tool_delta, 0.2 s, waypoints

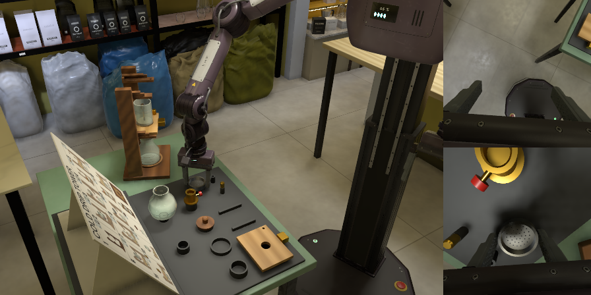R -83 844 1053, 0 100 0, -98 0 20, 64. L 494 611 745, -22 94 -26, -77 -1 64, 110. Base. Camera 866, 0 56 83, 100 0 0

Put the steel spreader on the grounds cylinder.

R500500500501500500488 L500500500500499500500 B500500500
